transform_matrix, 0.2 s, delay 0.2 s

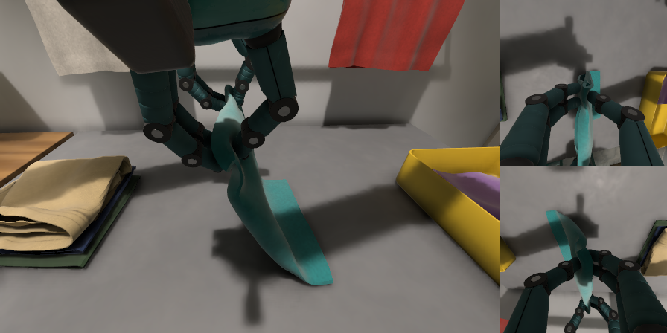R 354 6 962, 27 -7 -96, 0 100 -8, 3, tips 0 -10 143, 12 10 145, -12 11 145. L 494 11 961, 14 -24 -96, 0 -97 24, 7, tips 0 13 144, 12 -11 146, -12 -11 145. Base. Head -3 35. Camera 196 -5 1051, 82 -4 -57, -5 -100 0
right matrix: -0.962 -0.002 0.272 0.354 -0.023 0.997 -0.073 0.006 -0.271 -0.076 -0.960 0.962; gripper: 0.003; thumb: 0.000 -0.010 0.143; index: 0.012 0.010 0.145; middle: -0.012 0.011 0.145
left matrix: 0.990 0.001 0.141 0.494 0.035 -0.970 -0.240 0.011 0.136 0.243 -0.960 0.961; gripper: 0.007; thumb: 0.000 0.013 0.144; index: 0.012 -0.011 0.146; middle: -0.012 -0.011 0.145
base: 0.000 0.000 0.000
head: -0.051 0.611

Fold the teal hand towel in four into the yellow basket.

right matrix: -0.927 0.005 0.374 0.357 -0.014 0.999 -0.046 -0.008 -0.374 -0.048 -0.926 1.006; gripper: 0.000; thumb: 0.000 -0.001 0.139; index: 0.012 0.002 0.142; middle: -0.012 0.003 0.142
left matrix: 0.981 -0.013 0.193 0.498 0.045 -0.955 -0.293 -0.006 0.189 0.296 -0.936 1.005; gripper: 0.000; thumb: 0.000 0.002 0.140; index: 0.012 -0.004 0.143; middle: -0.012 -0.004 0.142
head: -0.051 0.610
